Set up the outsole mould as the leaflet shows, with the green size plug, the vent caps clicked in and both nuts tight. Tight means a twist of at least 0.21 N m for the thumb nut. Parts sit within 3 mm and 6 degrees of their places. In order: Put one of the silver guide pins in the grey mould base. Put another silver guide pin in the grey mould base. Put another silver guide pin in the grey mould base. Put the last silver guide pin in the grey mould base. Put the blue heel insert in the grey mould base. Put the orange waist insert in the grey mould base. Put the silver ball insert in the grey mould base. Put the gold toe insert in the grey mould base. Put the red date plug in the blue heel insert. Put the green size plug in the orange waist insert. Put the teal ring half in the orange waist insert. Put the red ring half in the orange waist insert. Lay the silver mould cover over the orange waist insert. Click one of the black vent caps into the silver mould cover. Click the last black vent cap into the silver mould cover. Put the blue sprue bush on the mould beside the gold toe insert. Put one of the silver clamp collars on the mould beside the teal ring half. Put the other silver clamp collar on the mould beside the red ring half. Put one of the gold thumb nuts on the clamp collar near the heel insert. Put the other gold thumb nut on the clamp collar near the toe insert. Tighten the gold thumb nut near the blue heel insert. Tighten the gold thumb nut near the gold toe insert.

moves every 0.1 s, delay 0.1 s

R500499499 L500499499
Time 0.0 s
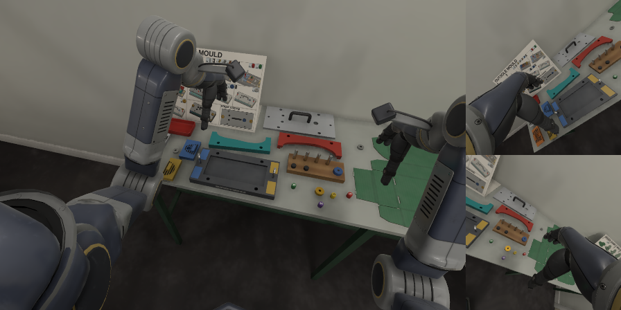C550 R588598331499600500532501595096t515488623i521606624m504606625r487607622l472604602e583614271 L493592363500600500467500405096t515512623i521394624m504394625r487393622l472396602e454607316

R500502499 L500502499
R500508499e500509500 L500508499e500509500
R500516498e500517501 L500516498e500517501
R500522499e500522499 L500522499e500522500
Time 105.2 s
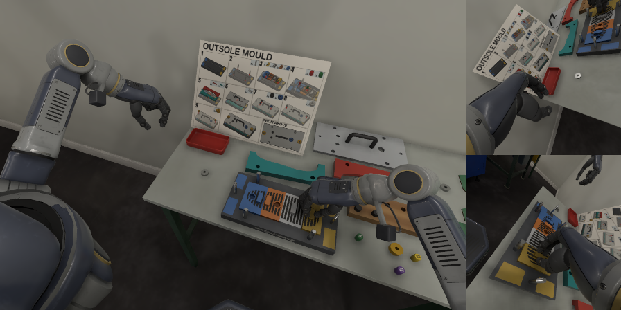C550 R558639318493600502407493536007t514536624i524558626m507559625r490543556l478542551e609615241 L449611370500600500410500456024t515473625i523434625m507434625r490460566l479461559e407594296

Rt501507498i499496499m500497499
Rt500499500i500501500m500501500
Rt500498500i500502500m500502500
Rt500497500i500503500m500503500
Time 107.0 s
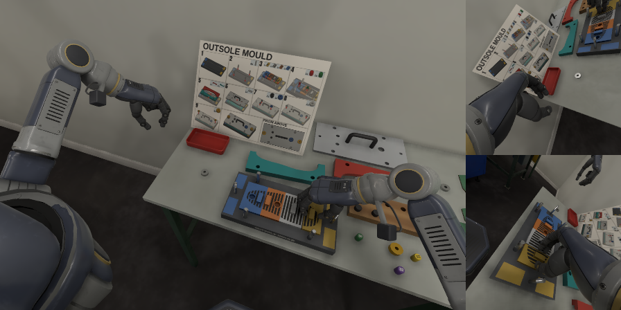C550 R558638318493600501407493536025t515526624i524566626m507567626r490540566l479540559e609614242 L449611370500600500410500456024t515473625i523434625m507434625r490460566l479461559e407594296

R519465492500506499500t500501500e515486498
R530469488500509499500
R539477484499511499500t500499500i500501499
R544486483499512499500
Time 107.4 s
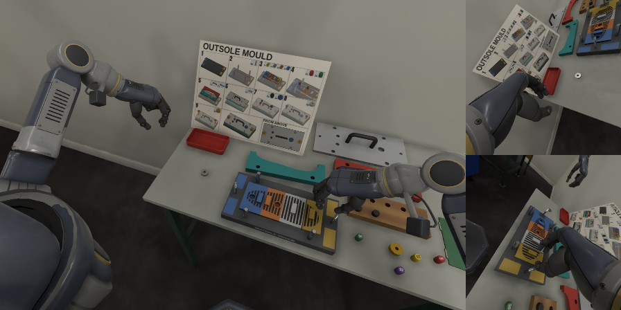C550 R567624315494600502410494544024t515527624i524566626m507567626r490540566l478539560e615609240 L449611370500600500410500456024t515473625i523434625m507434625r490460566l479461559e407594296

R547493483499513499500i500501500m500501500
R548498482499514499500e502500471
R548502482499514499500t500499500e501500472
R547506481499513499500e498502474
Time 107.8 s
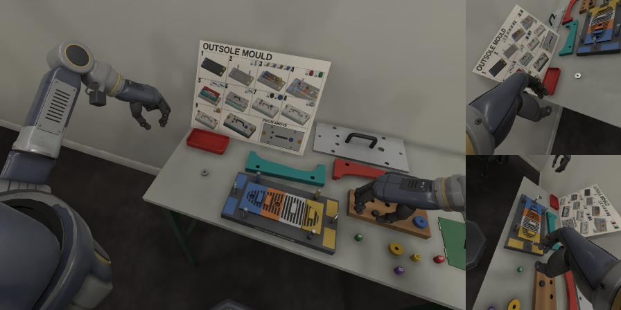C550 R587620308496600502421496561026t515526624i524568625m507567626r490540566l479539560e616610228 L449611370500600500410500456024t515473625i523434625m507434625r490460566l479461559e407594296

R546508481499513499500i500501500m500501500e496503477
R545511482499513498500e495503479
R544513482499513498500
R543516483499513499500
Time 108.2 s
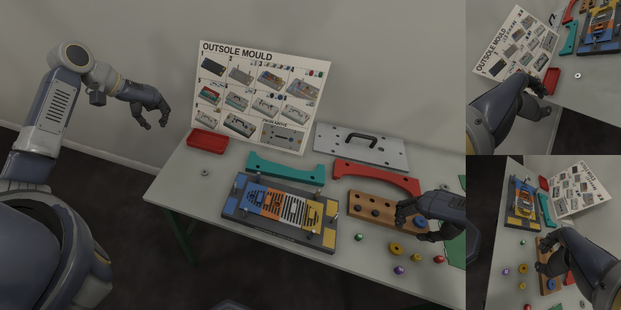C550 R608624301498600501435498576028t515525624i524568626m507568626r490540566l479539560e615611217 L449611371500600500410500456024t515473625i523434625m507434625r490460566l479461559e407594296

R542519484499513499500
R537522485499511499500
R531523487499509499500
R521520492499506499500e496502494
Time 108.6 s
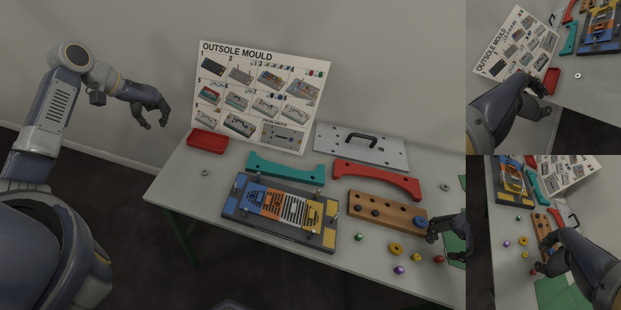C550 R626632294499600500450499587028t515525624i524569626m507568626r490540566l479539560e611613211 L449611371500600500410500456024t515473625i523434625m507434625r490460566l479461559e407594296

R511516496499503499500
R504508498
hold
hold
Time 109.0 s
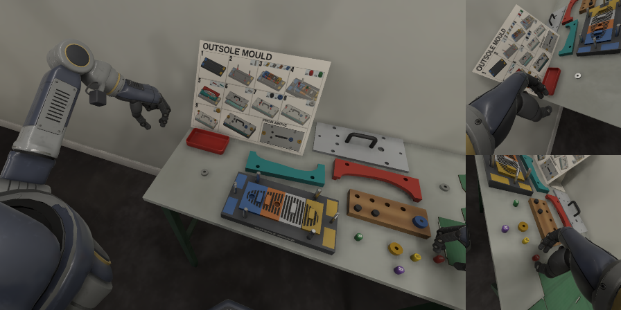C550 R632639292499600499456501590028t515525624i524569626m507568626r490540566l479539560e609614210 L449611371500600500410500456024t515473625i523434625m507434625r490460566l479461559e407594296

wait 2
R500500499
R500501499
R501506501
R501512502
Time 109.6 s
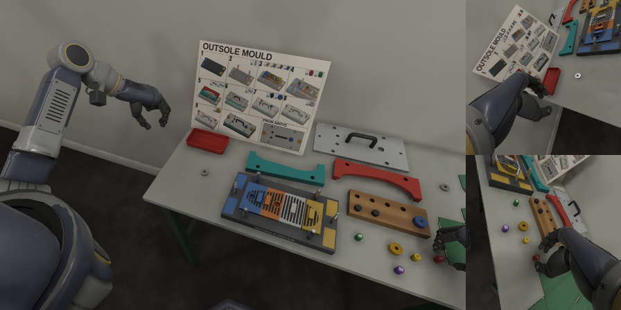C550 R632640292500600499456501590028t515525624i524569626m507568626r490540566l479539560e609614210 L449611371500600500410500456024t515473625i523434625m507434625r490460566l479461559e407594296

R501514501
R500512500
R500507499
hold
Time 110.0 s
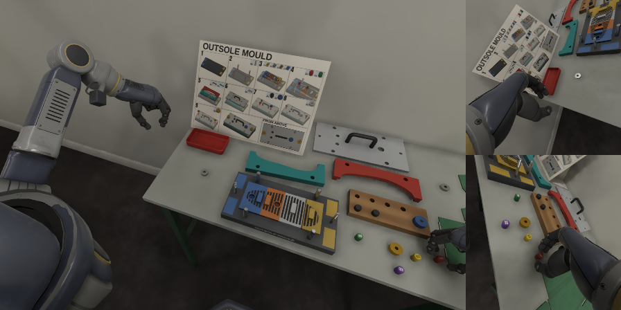C550 R632646293500600499456501590028t515525624i524569626m507568626r490540566l479539560e608616210 L449611371500600500410500456024t515473625i523434625m507434625r490460566l479461559e407594296

hold
Rt500504500i500495500m500495500
Rt500505500i500494500m500494500
Ri500494500m500494500
Rt500504500i500494500m500494499
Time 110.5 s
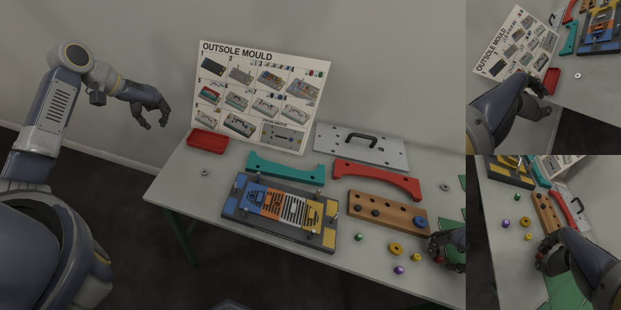C550 R633646293500600499456501590019t515529624i524564626m507564626r490540566l479539560e607616210 L449611371500600500410500456024t515473625i523434625m507434625r490460566l479461559e407594296

Rt500504500i500494500m500494499
Ri500494500m500494500
Rt500504500i500494500m500495500
Rt500501500i499498500m499500500
